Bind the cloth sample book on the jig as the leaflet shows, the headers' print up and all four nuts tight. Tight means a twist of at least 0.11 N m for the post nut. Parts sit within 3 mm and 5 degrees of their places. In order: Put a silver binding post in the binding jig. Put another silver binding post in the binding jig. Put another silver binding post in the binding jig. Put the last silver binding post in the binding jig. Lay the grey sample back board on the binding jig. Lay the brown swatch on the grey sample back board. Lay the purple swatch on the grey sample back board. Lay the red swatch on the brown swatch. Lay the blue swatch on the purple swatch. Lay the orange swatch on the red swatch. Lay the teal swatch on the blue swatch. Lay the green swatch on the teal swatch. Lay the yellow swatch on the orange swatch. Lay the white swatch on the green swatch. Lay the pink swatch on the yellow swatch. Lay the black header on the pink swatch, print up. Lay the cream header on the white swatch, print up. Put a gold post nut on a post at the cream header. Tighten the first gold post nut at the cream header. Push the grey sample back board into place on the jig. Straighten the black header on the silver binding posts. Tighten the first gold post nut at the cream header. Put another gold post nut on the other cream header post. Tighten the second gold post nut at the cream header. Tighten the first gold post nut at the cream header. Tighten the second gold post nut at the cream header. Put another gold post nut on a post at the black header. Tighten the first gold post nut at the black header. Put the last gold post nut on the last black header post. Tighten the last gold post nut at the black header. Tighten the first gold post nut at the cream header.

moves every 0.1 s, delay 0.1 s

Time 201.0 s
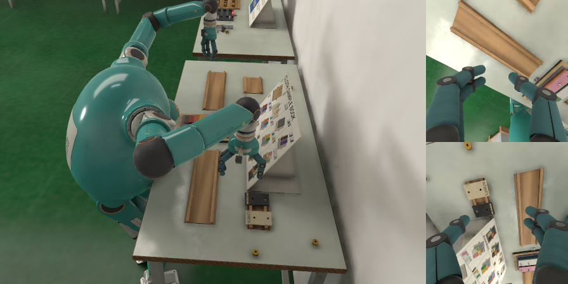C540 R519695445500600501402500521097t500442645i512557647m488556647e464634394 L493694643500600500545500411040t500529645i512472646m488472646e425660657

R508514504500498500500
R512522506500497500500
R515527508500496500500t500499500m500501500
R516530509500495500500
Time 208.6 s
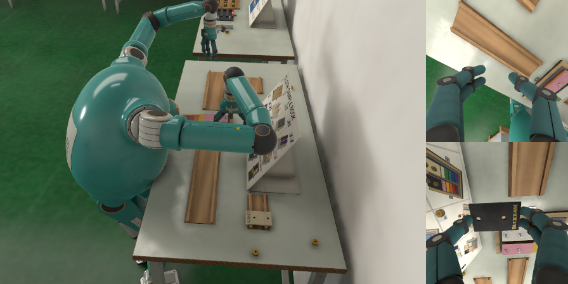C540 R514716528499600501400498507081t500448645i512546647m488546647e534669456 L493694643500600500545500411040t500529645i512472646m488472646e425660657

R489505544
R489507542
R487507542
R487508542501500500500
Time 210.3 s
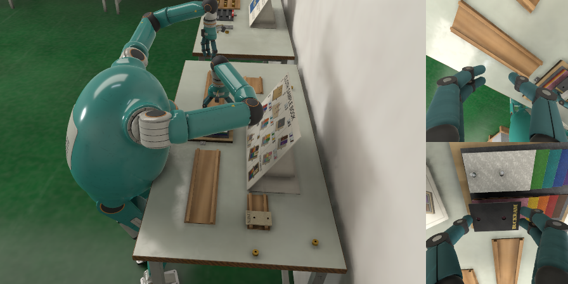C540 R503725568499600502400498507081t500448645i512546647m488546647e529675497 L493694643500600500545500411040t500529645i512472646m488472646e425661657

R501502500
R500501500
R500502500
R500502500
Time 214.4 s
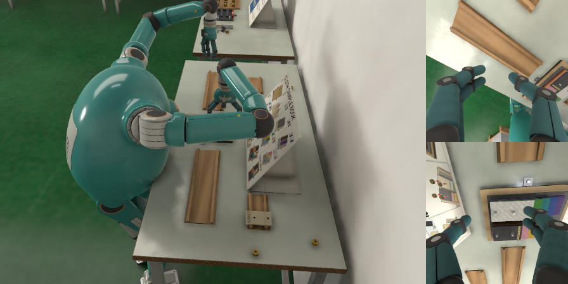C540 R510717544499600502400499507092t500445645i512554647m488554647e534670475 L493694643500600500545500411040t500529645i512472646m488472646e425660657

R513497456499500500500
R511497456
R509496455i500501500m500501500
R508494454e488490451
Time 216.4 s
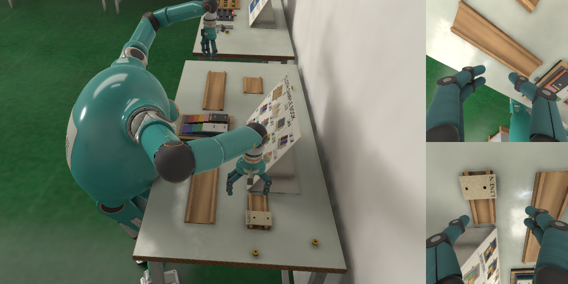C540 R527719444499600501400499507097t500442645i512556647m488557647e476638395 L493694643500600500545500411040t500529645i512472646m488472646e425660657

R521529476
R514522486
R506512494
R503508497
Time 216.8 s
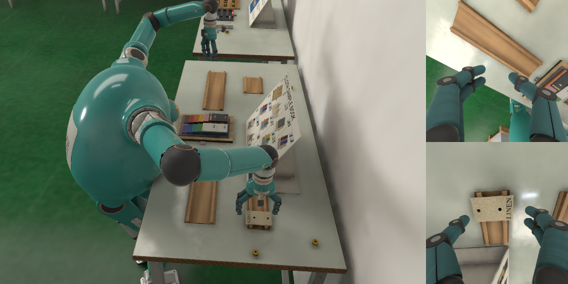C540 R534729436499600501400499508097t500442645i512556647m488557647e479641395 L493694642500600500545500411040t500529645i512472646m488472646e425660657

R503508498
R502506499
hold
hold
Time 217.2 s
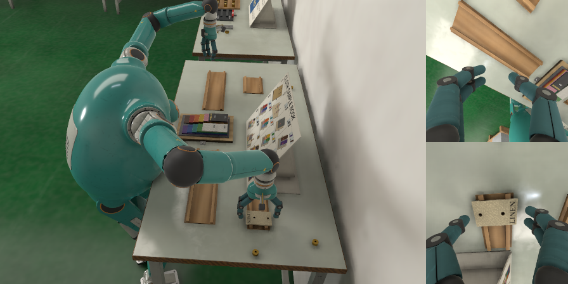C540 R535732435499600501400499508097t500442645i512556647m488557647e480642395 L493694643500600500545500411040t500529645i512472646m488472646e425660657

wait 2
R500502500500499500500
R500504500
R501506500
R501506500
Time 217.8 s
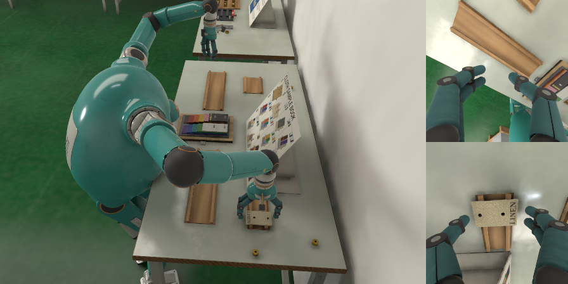C540 R535733435500600501400499507097t500442645i512556647m488557647e481642395 L493694643500600500545500411040t500529645i512472646m488472646e425660657

R500505500
R500504499
R500504500
R501504500
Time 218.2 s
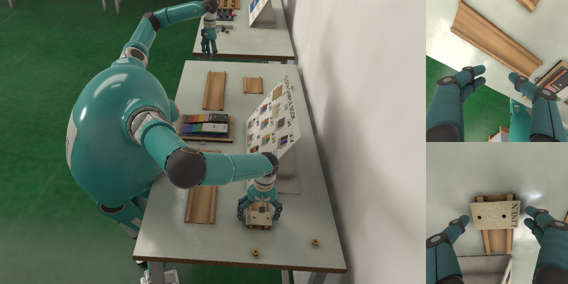C540 R535735435499600501400499507097t500442645i512556647m488557647e482643395 L493694643500600500545500411040t500529645i512472646m488472646e425660657

hold
hold
hold
Rt500506500i500493500m500492500
Ri500490500m500490500
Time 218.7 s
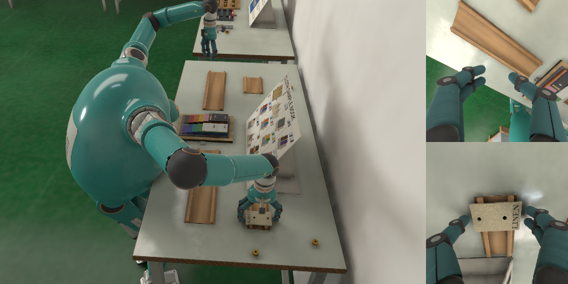C540 R536736435499600501400499507097t500442645i512556647m488557647e482644395 L493694643500600500545500411040t500529645i512472646m488472646e425660657

Rm500496500
Ri500496500m500496500
Ri500498500
Rt500498501i500499500m500499500
Rt500503501i500496500m500497500
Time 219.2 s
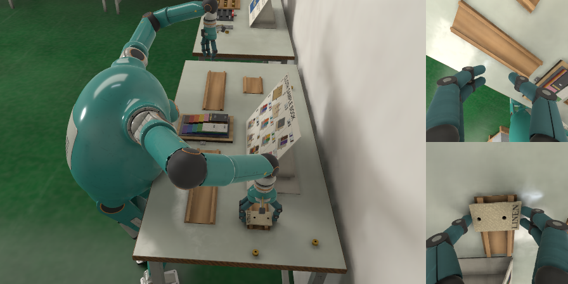C540 R536736435499600501400499507084t500447645i512548647m488548647e482644395 L493694643500600500545500411040t500529645i512472646m488472646e425660657

Rt500508501i500493500m500493500
Rt500513500i500489500m500490500
Rt500513499i500489499m500490499
Ri500489499
hold
Rt500512500i500491499m500492500
Rt500509500i500493500m500494500
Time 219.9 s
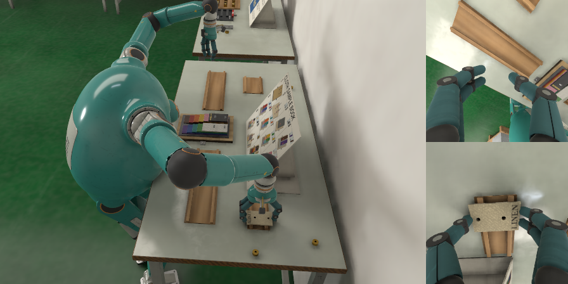C540 R536736435500600501400499507080t500448646i512545647m488546646e482644395 L493694643500600500545500411040t500529645i512472646m488472646e425660657

Rt500507500i500495500m500496500
R500499500t500504500i500496500m500497500
R500497501i500497500m500498500
R500495501t500503500
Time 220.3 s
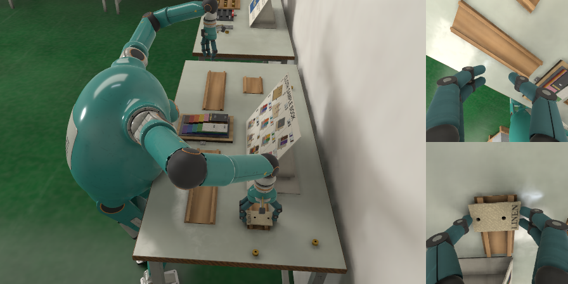C540 R536736435499600501400499507081t500448645i512546647m488546646e482644395 L493694643500600500545500411040t500529645i512472646m488472646e425660657

R499494500m500499500
R496486502m500498500
R492471507t500505500m500497500
R486465514t500506500i500496500
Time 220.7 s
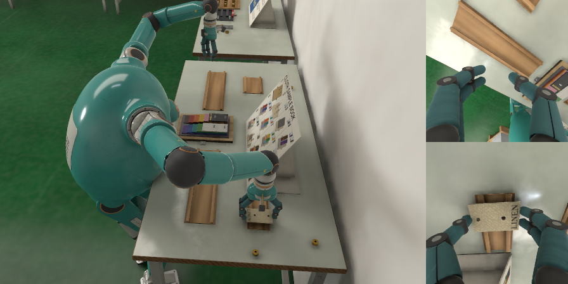C540 R535732435500600501400500507082t500447645i512546647m488546646e481642395 L493694642500600500545500411040t500529645i512472646m488472646e425660657

R480468522i500495500m500496500
R478475529t500506501
R478480533
R480483537
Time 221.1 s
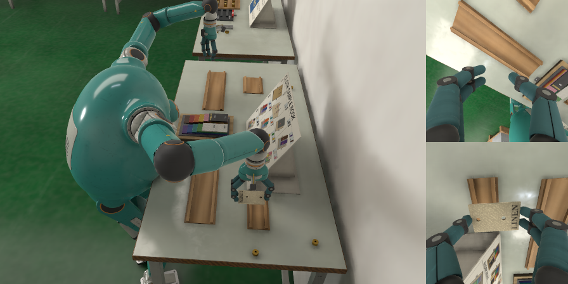C540 R527719444500600500400500507081t500448645i512546647m488546646e475638395 L493694643500600500545500411040t500529645i512472646m488472646e425660657

R485486540t500507500
R490490543i500494500m500495500
R494493543t500508500
R496495543t500507500e549530517
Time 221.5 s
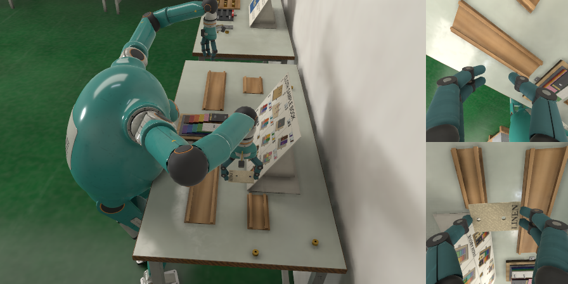C540 R520712462500600500400500507081t500448646i512546647m488546646e485644396 L493694643500600500545500411040t500529645i512472646m488472646e425660657

R496498545501501500500
R497501546
R498502546t500506500i500495500
R499504546m500496500
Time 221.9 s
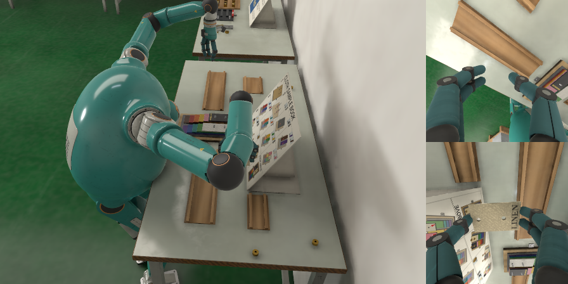C540 R519711482500600501400500507081t500448645i512546647m488546646e508657407 L493694642500600500545500411040t500529645i512472646m488472646e425661657

R498505545
R496505545
R494505545
R492506544
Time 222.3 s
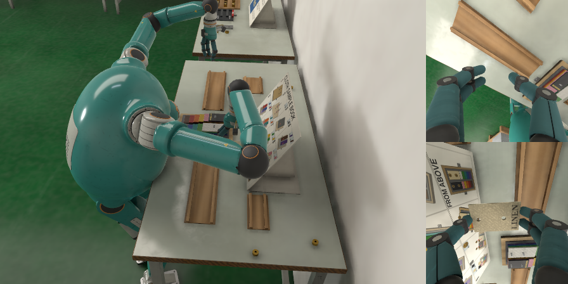C540 R518713502500600501400500508081t500448645i512546647m488546646e525666428 L493694643500600500545500411040t500529645i512472646m488472646e425661657

R490508543t500505500
R489508542
R489508542e508505545
R487509541
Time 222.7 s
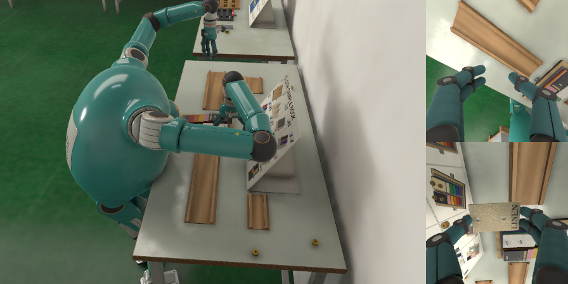C540 R514716521500600501400500508081t500448645i512546647m488546646e533671450 L493694643500600500545500411040t500529645i512472646m488472646e425661657

R484511540
R482513539
R481511540501501500500
R484511532
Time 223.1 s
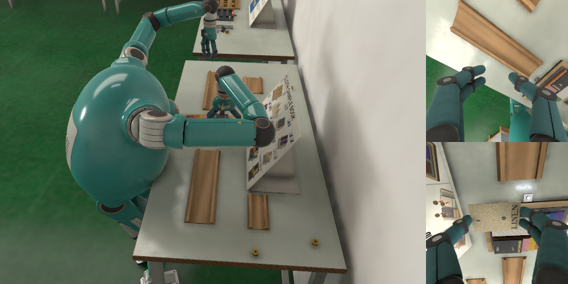C540 R507721539500600501400500508081t500448645i512546647m488546646e535674470 L493694643500600500545500411040t500529645i512472646m488472646e425660657

R491509518501500500500
R496507509
R497506507
R498505506
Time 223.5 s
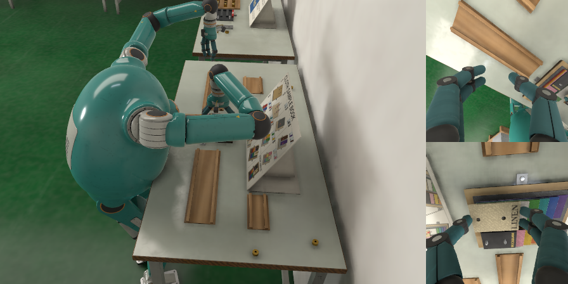C540 R502725549500600501400499508081t500448645i512546647m488546646e533676480 L493694643500600500545500411040t500529645i512472646m488472646e425660657

hold
hold
hold
hold
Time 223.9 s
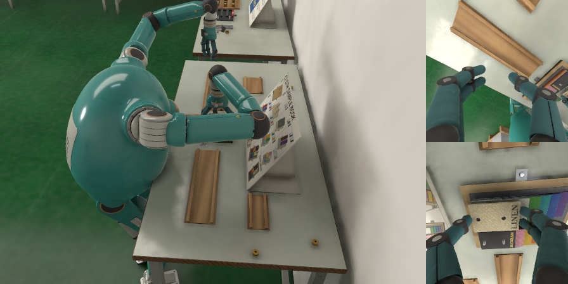C540 R502726550500600502400499508081t500448645i512546647m488546646e533677482 L493694643500600500545500411040t500529645i512472646m488472646e425660657

hold
hold
R501500500
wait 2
R500501500
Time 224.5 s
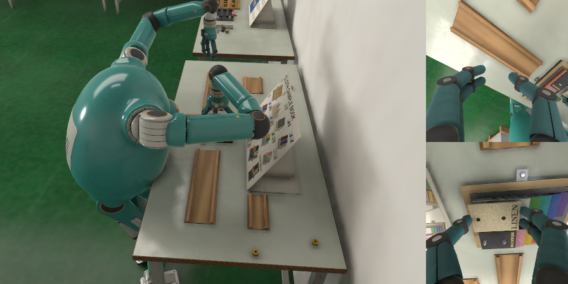C540 R502726550500600502400499508081t500448645i512546647m488546646e533677482 L493694643500600500545500411040t500529645i512472646m488472646e425660657

R500502500
R500502500
R500502500
hold
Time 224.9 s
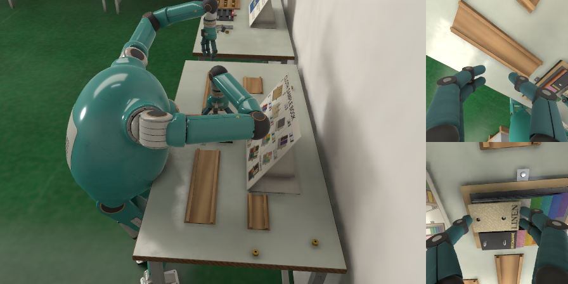C540 R502727550500600502400499508081t500448645i512546647m488546646e533678482 L493694643500600500545500411040t500529645i512472646m488472646e425660657

hold
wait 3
R500502500
R500504500
hold
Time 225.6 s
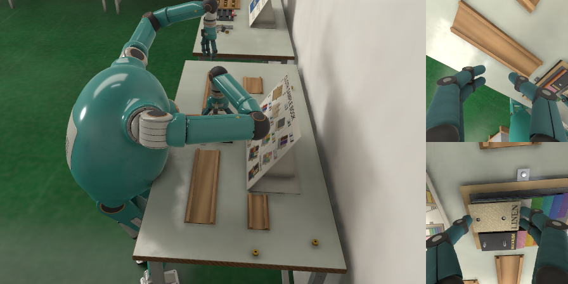C540 R502728550500600502400499508081t500448645i512546647m488546646e533678481 L493694643500600500545500411040t500529645i512472646m488472646e425660657

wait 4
Rt500503500i500498500m500498500
Rt500499500i500499500m500500501
Rt500498500i500502500m500502500
Rt500497500i500503500m500503500
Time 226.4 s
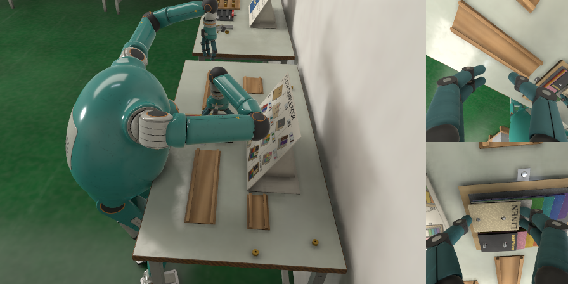C540 R502728550499600502400499508082t500447645i512546647m488547647e533678481 L493694643500600500545500411040t500529645i512472646m488472646e425660657

Rt500496500i500504500m500504500
Ri500506500m500506500
Rt500499500
Rt500502500
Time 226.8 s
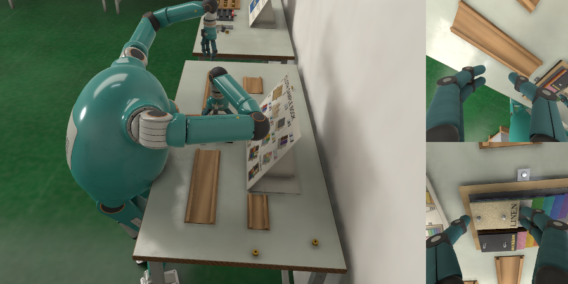C540 R502728550500600502400499508090t500443645i512550647m488551647e533678481 L493694643500600500545500411040t500529645i512472646m488472646e425660657

Rm500501500
hold
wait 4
R500489500
R501479498t500501500
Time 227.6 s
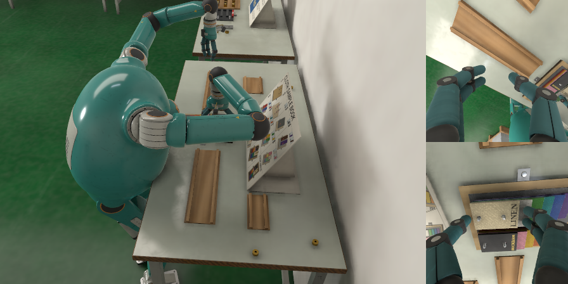C540 R502728550499600502400499508091t500445645i512553647m488553647e533678481 L493694643500600500545500411040t500529645i512472646m488472646e425660657

R506477485t500505500i500497500m500497500
R511480471500501500500t500504500
R517486463i500498500m500498500
R520492460499501500500t500505500i500496500m500496500
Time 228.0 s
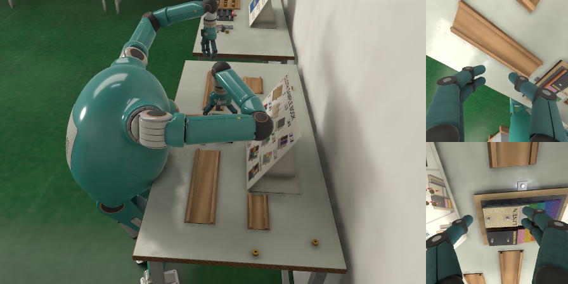C540 R506718542500600502400500509085t500449645i512551647m488551647e534673475 L493694643500600500545500411040t500529645i512472646m488472646e425660657

R520494459t500498500i500499500m500499500
R519494458499501500500t500502500i500497500m500497500e496492451
R516494457500501500500i500497500m500497500e493491450
R513493457500501500500t500502500i500498500m500498500e489491451
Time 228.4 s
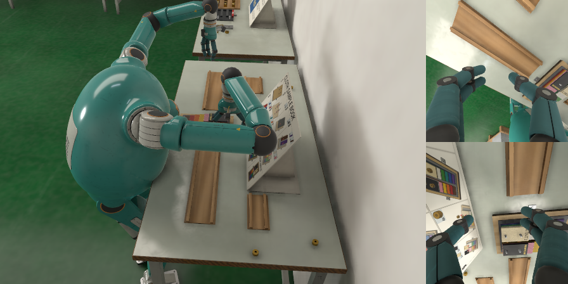C540 R514715523500600502401500510082t500450645i512549647m488549647e534671454 L493694643500600500545500411040t500529645i512472646m488472646e425660657

R510492456t500505500i500495500m500495500
R508491455499501500500t500504500i500495500m500495500
R507495454
R506496454500501500500t500502500i500496500m500496500
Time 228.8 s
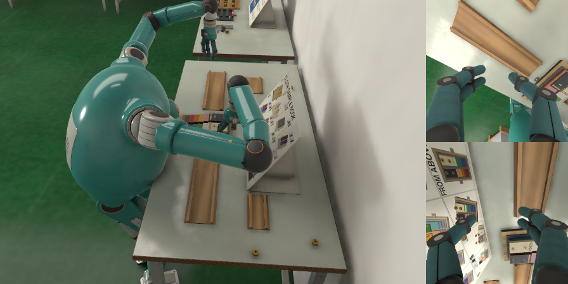C540 R518712503500600502401500512072t500454645i512544647m488544647e527667432 L493694643500600500545500411040t500529645i512472646m488472646e424660657

R504497455500502500500t500502500
R503498455t500505500i500496500m500496500
R502499456t500501500i500499500m500499500
R502499457499501501500t500505500i500496500m500496500
